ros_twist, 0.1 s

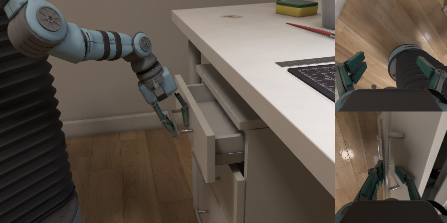R 331 -459 513, 30 -29 -91, 65 -64 42, 36. L 357 212 622, 0 0 -100, 0 -100 0, 120. Camera -363 -969 925, 72 57 -40, 60 -80 -5

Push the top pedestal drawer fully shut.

right_twist: {linear: {x: 0.045, y: -0.046, z: 0.002}, angular: {x: 0.00, y: 0.00, z: 0.00}}
right_gripper: {position: 0.036}
left_twist: {linear: {x: 0.000, y: 0.000, z: 0.000}, angular: {x: 0.00, y: 0.00, z: 0.00}}
left_gripper: {position: 0.120}
